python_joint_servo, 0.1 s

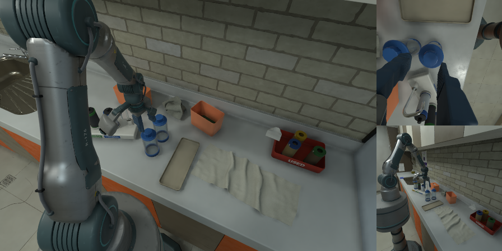R joints -27 27 122 1 31 -59, 428 205 213, 0 1 -100, -100 8 1, 57. Torso joints 391. Base. Camera 49 -263 901, 56 33 -76, 53 -85 1
arm.servo_j([-0.474, 0.463, 2.132, 0.016, 0.545, -1.028])
arm.gripper.move(0.057)
torso.move(0.391)
base.move(0.000, 0.000, 0.000)

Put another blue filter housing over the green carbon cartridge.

arm.servo_j([-0.474, 0.520, 2.144, 0.001, 0.474, -1.024])
